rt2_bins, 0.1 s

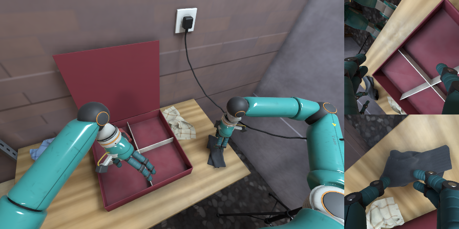R 471 -249 809, 4 -3 -100, -78 63 -5, 39, tips 0 -28 146, 12 28 147, -12 28 147. L 486 144 906, -31 -22 -93, 76 54 -38, 120, tips 0 70 145, 12 -68 146, -12 -68 146. Base. Camera 252 190 1447, 53 -39 -75, -51 -85 8

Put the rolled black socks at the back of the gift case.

0 126 131 125 125 124 129 177 128 128 128 128 128 128 128 128 128 128 128 128 128 128 128 12 128 128 128 128 128 128 128 128 128 128 128 128
